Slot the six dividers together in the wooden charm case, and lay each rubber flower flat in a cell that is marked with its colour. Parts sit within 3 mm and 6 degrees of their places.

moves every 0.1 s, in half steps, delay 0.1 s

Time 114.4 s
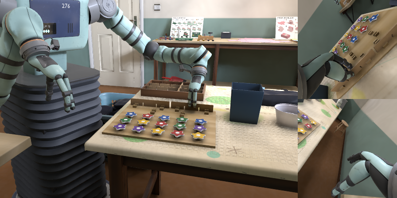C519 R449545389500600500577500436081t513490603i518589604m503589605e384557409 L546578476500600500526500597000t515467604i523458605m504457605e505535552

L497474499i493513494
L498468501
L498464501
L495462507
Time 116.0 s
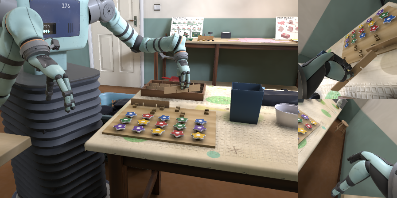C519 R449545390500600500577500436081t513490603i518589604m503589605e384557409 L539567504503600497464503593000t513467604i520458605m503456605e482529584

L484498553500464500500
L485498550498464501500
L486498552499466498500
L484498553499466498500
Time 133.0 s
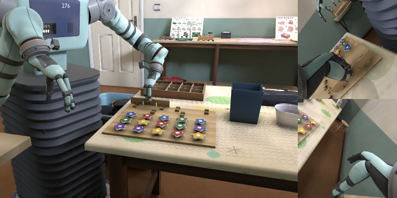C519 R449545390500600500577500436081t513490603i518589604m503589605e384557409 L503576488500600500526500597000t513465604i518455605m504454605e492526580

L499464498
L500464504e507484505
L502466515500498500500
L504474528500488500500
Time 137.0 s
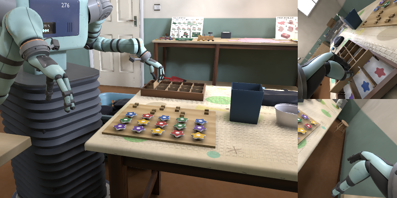C519 R449545390500600500577500436081t513490603i518589604m503589605e383556409 L514572547512599500405512530000t513465604i518455605m504455605e421527588

L499502498503500498500
L499498498502498499500
L498496501502496499500
L498496501502494499500
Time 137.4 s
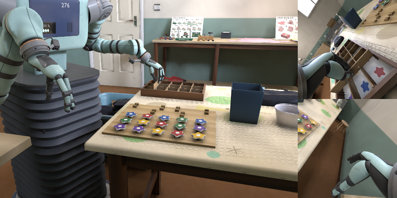C519 R449545390500600500577500436081t513490603i518589604m503589605e383556409 L514572547513599502405512529000t513465604i518455605m504455605e421529587

L498498501500494500500
L498500501500500500500
L498500501500504500500m500508496
hold
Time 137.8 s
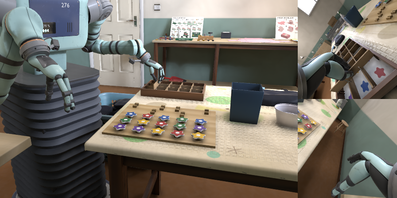C519 R449545389500600500577500436081t513490603i518589604m503589605e383556409 L514573547513599503405512527000t513465604i518455605m504454605e420530586

L497496499500502500500
L497496499
hold
hold
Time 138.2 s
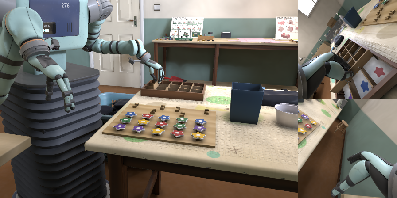C519 R449545389500600500577500436081t513490603i518589604m503589605e383556409 L514573547513599503405512529000t513465604i518455605m503455605e420529586

hold
L497496502502498499500
hold
L498498501498500501500
Lt502481492
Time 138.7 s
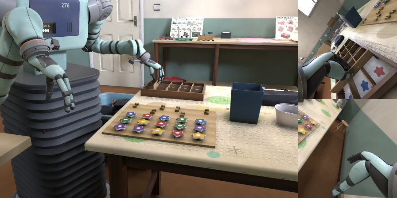C519 R449545389500600500577500436081t513490603i518589604m503589605e383556409 L513573547513599503405511528000t513465604i518455605m503455605e420529586

L498498501498500501500
L500498500497500499500
L502498499497502499500
L500498500500504500500
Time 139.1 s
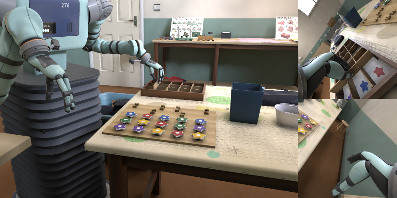C519 R449545389500600500577500436081t513490603i518589604m503589605e383556409 L514573547513599501405512528000t513465604i518455605m503455605e421529587

L501498502
L501496502500502500500
L500496500
L498498501
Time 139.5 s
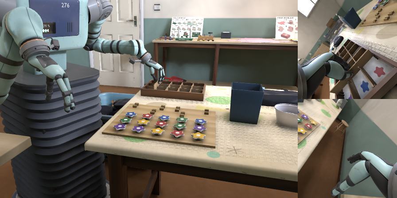C519 R449545390500600500577500436081t513490603i518589604m503589605e383556409 L514573547512599502405511530000t513465604i518455605m503455605e422528588

hold
L497498499498498501500
L496498500
L497498502499498498500
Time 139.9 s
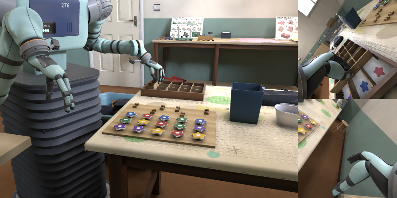C519 R449545389500600500577500436081t513490603i518589604m503589605e383556409 L514573547512599501405511529000t513465604i518455605m503455605e421528588

hold
hold
hold
hold
L499498498
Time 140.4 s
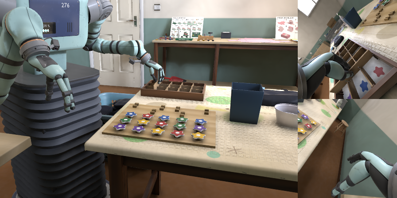C519 R449545390500600500577500436081t513490603i518589604m503589605e383556409 L514574547513599501405512529000t513465604i518455605m503455605e421529587

L499502498499500503500
L498504501498500504500
L498504501498500504500
L498504501
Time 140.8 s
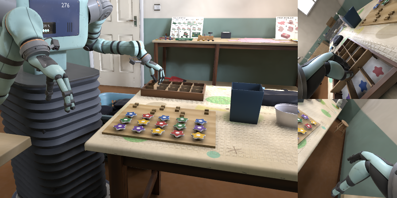C519 R449545390500600500577500436081t513490603i518589604m503589605e383556409 L514575547510599500405510529000t513465604i518455605m503455605e422529588

L498506501
L498508501
L498506501
L497506499
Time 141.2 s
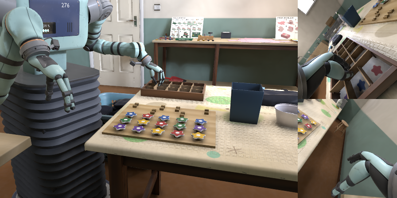C519 R449545389500600500577500436081t513490603i518589604m503589605e383556409 L514577547510599500405510529000t513465604i518455605m503455605e422529587

L497506499
L498506501t501481491m501508495
L498504501
L498502501
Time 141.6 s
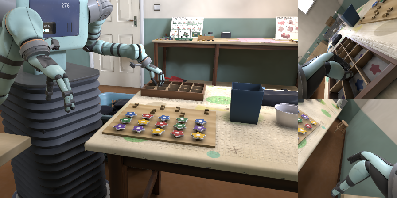C519 R449545389500600500577500436081t513490603i518589604m503589605e383556409 L514579547510599500405510529000t513465604i518455605m503455605e422530586

L500500500
L498502501
L498504501
L500496500
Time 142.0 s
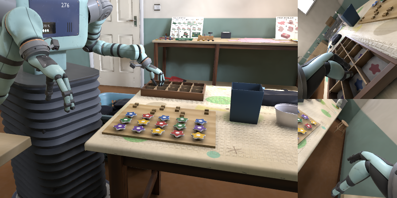C519 R449545389501600500577500436081t513490603i518589604m503589605e383556409 L514579547510599500405510529000t513465604i518455605m503455604e422530586

L500496500
hold
hold
hold
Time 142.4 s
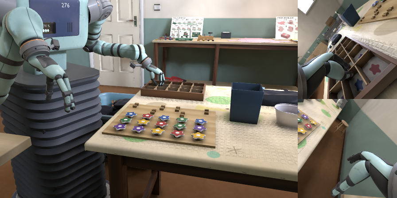C519 R449545389500600500577500436081t513490603i518589604m503589605e383556409 L514579547510599500405510529000t513465604i518455605m503455604e422530586

hold
L498498501t501485494i499511496m501506497
Lt500494498i500504499m500502499
Lt500501500i500499500m500499500
L497498502t500501500
Lt500501500i500498500m500498500
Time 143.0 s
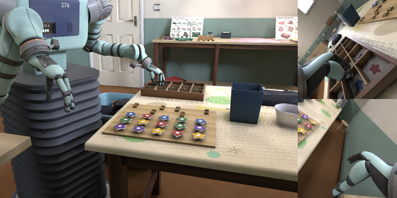C519 R449545389500600500577500436081t513490603i518589604m503589605e383556409 L514579547510599500405510529000t513467604i518454605m503454605e422530586

Lt500502500i500498500m500498500
Lt500505500i500496500m500496500
Lt500505500i500496500m500496500
Lm500498500
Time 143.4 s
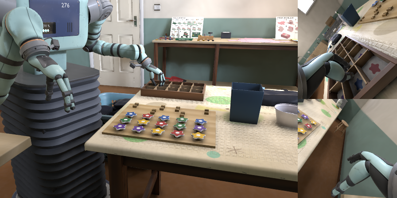C519 R449545390500600500577500436081t513490603i518589604m503589605e383556409 L514579547510599500405510529008t513471604i518450605m503450605e421530586

Lt500502500
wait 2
L499494498
L499488498m500499501
L498482501
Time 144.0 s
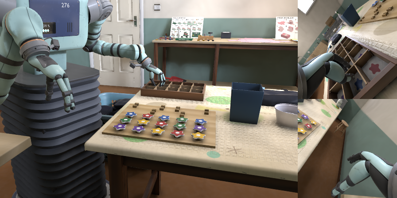C519 R449545390500600500577500436081t513490603i518589604m503589605e383556409 L514579547510599500405510529011t513472604i518448605m503449605e422530586

L498474501
L498466501
L496462498
L497462495
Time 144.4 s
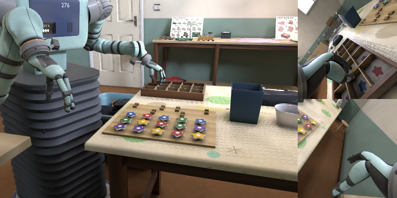C519 R449545390500600500577500436081t513490603i518589604m503589605e383556409 L514573547510599500405510529012t513472604i518448605m503448606e422527589

L497474495
hold
hold
Li499500500
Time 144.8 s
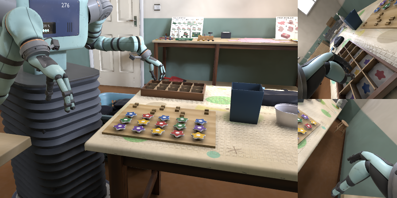C519 R449545389500600500577500436081t513490603i518589604m503589605e383556409 L513569546510599500405510529012t513472604i518448605m503448606e423527590

Lt500504501i499495501m501503498
Lt500514502i499484502m501511489
Lt500527501i497472500m501516474
Lt500532498i496470497m501512466
Lt500525497i496479497m501503474
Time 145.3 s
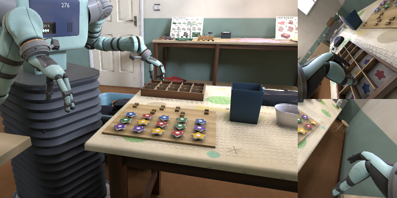C519 R449545390500600500577500436081t513490603i518589604m503589605e383556409 L513569546510599500405510529034t512491607i516426607m504463586e423527590

Lm501500486
Lm501500494
Lm500500496
Lm500499497
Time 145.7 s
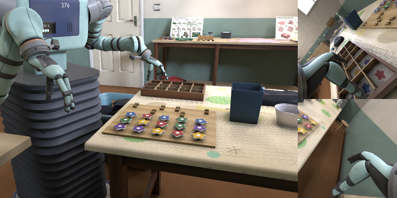C519 R449545390500600500577500436081t513490603i518589604m503589605e383556409 L513569546510599500405510529060t512510603i513411604m505464563e423527590

hold
Lm500500499
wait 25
L500498496500502500500t500493501i500506501
L504498486500504500500t500488501i500512501
L507498473500506500500t500485501i500515501
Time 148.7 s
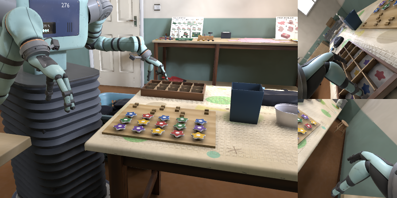C519 R449545390500600500577500436081t513490603i518589604m503589605e383556409 L514569544510599500405510530051t513504604i513418605m505463562e424528590

L509500460501508502500t500487500i500513500
L513500446501512502500t500488500i500511500
L518498434501514502500t500494500i500506500
L519498425501514502500t500498500i500502500
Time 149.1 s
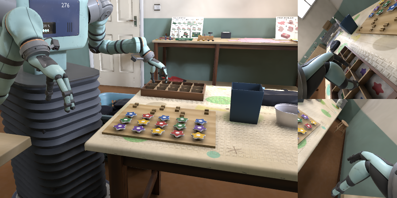C519 R449545390500600500577500436081t513490603i518589604m503589605e383556409 L517570533509600500408508538029t513490604i513433605m505463562e434534587

L517498417499516503500t500498500i500503500
L512494412499518503500t501490499i501511499m500500498
L508494413501518502500t501500500i500501500m500500501
L505494412500518500500t500501500m500500501
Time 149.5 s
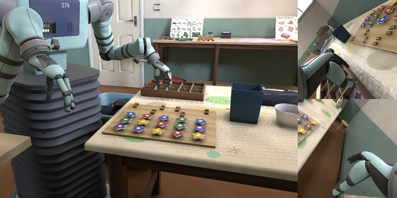C519 R449545390500600500577500436081t513490603i518589604m503589605e383556409 L521570514507600500413506549020t513484604i513439605m505464562e450543580

L504494410499520503500m500500501
L495494411499520503500
L488496415499520503500e542530441
L477498416499520503500
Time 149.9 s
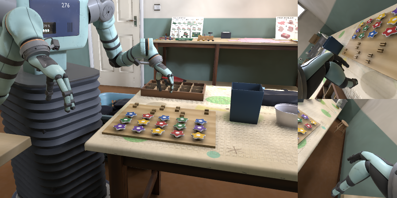C519 R449545389500600500577500436081t513490603i518589604m503589605e383556409 L520570494505600499422505562025t513487604i513435605m505464563e462550568

L468498419499520503500
L461496423499518503500
L454494427499518503500
L449496430501520502500
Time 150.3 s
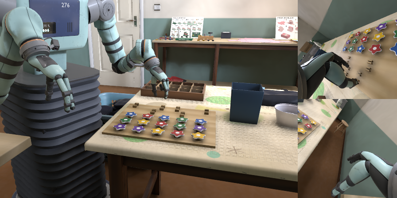C519 R449545389500600500577500436081t513490603i518589604m503589605e383556409 L512570476503600499431503573025t513487604i513435605m505464563e467555556

L446498434501520502500
L443498436499518503500
L437496439499516503500
L434496441499516503500
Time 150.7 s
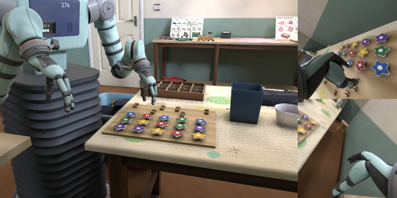C519 R449545389500600500577500436081t513490603i518589604m503589605e383556409 L499570462502600499442502581025t513487604i513435605m505464563e466559545

L433496444499518503500
L437502451499516503500
L446510457499512503500
L453514467499510503500
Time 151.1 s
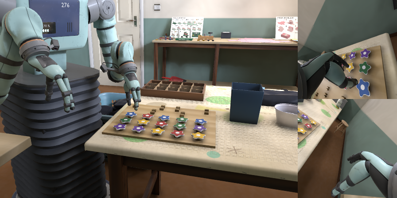C519 R449545389500600500577500436081t513490603i518589604m503589605e383556409 L486571450500600499451501587025t513487604i513435605m505464563e463560536

L464512477501508502500
L478508485500506500500
L488504491
L494500497
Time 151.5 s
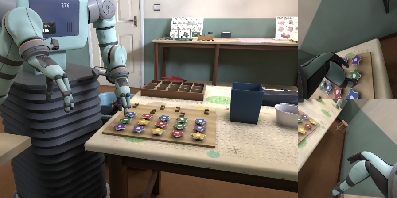C519 R449545389500600500577500436081t513490603i518589604m503589605e383556409 L480574446500600500455500589025t513487604i513435605m505464563e462561534

hold
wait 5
L501498502
hold
hold
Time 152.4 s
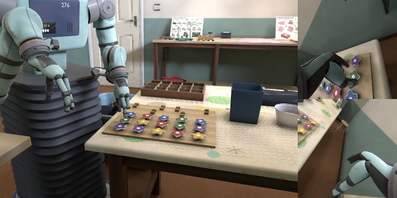C519 R449545389500600500577500436081t513490603i518589604m503589605e383556409 L480574446500600499455500589025t513487604i513435605m505464563e462561534

hold
L502502503
L505510501
L505514501
L502516503e515498510
